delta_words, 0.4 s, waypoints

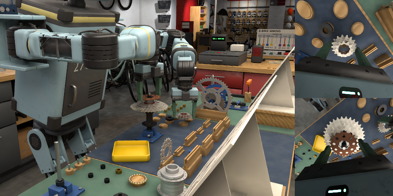R 7 275 1071, 0 100 0, 72 0 69, 87. L 161 403 1211, 0 100 0, 100 0 1, 75. Camera 451, 0 26 97, 100 0 0

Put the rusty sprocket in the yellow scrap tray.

R left 1 up 10 close 10 L right 0 tipaway 0 close 10
